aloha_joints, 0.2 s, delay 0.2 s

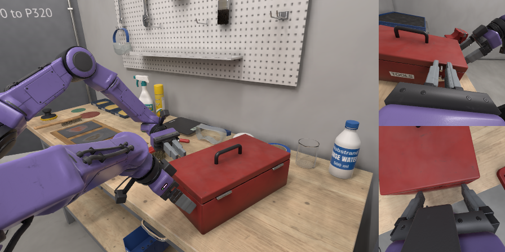R joints 109 -22 65 69 70 58 -127, 496 255 88, 49 29 -82, 51 -86 0, 94. L joints 139 47 -24 87 88 -96 66, 501 420 121, 50 -84 -22, -86 -51 0, 19. Torso joints 780. Camera 513 -239 493, 4 92 -38, 100 -6 -4
[2.423, 0.827, -0.421, 1.521, 1.528, -1.677, 1.157, 0.20, 1.908, -0.379, 1.131, 1.208, 1.215, 1.018, -2.210, 1.00, 0.780]

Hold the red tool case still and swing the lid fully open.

[2.411, 0.823, -0.406, 1.522, 1.530, -1.664, 1.150, 0.20, 1.902, -0.381, 1.130, 1.196, 1.219, 1.017, -2.220, 1.00, 0.780]
